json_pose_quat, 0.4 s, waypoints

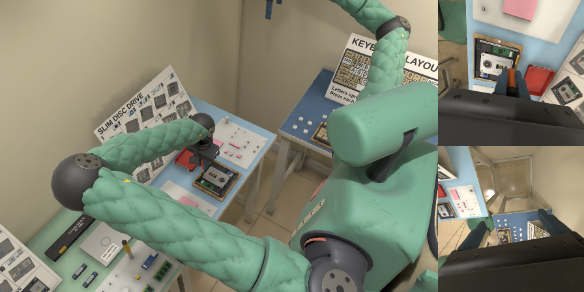R 543 -718 1226, 0 0 -100, 0 -100 0, 110. L 562 -146 900, 0 0 -100, 100 -10 0, 15. Camera 174 535 1978, 27 -57 -78, -90 -44 0
{"right": {"position": [0.543, -0.718, 1.226], "rotation": [0.000, -1.000, 0.000, 0.001], "gripper": 0.110}, "left": {"position": [0.562, -0.146, 0.900], "rotation": [0.001, 0.742, 0.671, -0.001], "gripper": 0.015}}

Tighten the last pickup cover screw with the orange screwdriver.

{"left": {"position": [0.563, -0.146, 0.898], "rotation": [-0.001, 0.821, 0.572, -0.001], "gripper": 0.009}}
